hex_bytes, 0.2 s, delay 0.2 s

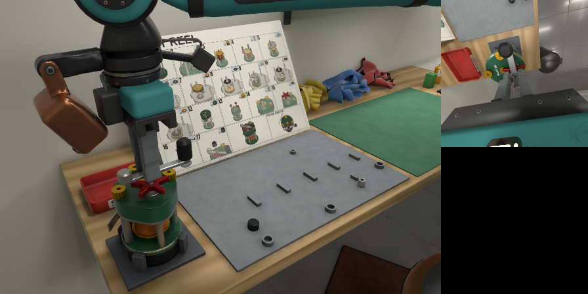R -101 241 376, 1 100 0, 55 -1 -83, 17. Camera 409, -1 49 87, 100 2 0

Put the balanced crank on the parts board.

7FE8047F4800800800E53
